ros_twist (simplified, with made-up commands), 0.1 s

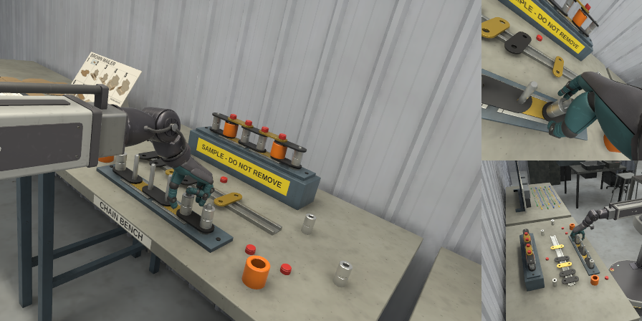R 673 48 907, 0 0 -100, 98 -18 0, 56, tips 15 11 122, 24 82 124, 6 82 123, -8 30 73, -18 31 66. Base. Camera 170 -496 1311, 73 59 -35, 68 -71 21

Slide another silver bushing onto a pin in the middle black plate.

twist: {linear: {x: 0.000, y: 0.000, z: 0.000}, angular: {x: 0.00, y: 0.00, z: 0.00}}
gripper: {position: 0.060}
thumb: {thumb_x: 0.000, thumb_y: 0.000, thumb_z: 0.000}
index: {index_x: 0.000, index_y: 0.000, index_z: 0.000}
middle: {middle_x: 0.000, middle_y: 0.000, middle_z: 0.000}
ring: {ring_x: -0.010, ring_y: 0.003, ring_z: 0.010}
little: {little_x: 0.000, little_y: 0.000, little_z: 0.000}
cmd_vel: {linear: {x: 0.000, y: 0.000}, angular: {z: 0.00}}
